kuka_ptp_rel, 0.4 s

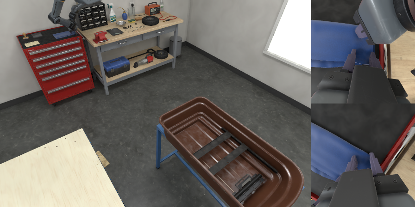R joints 49 15 -87 56 -32 -30 89, 573 -63 983, 39 14 -91, 34 -94 0, 38. L joints 33 17 -88 72 6 -38 63, 494 -29 984, 61 -30 -74, -44 -90 0, 40. Torso joints 753. Base. Camera -1779 1496 2049, 40 -62 -68, -84 -55 0

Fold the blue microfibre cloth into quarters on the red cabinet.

R: PTP_REL {A1 -0.16, A2 -0.11, A3 0.00, A4 0.05, A5 0.39, A6 -0.09, A7 0.02}
R: GRIP(24.0)
L: PTP_REL {A1 0.03, A2 0.10, A3 0.16, A4 -0.36, A5 -0.20, A6 0.22, A7 -0.06}
L: GRIP(25.4)
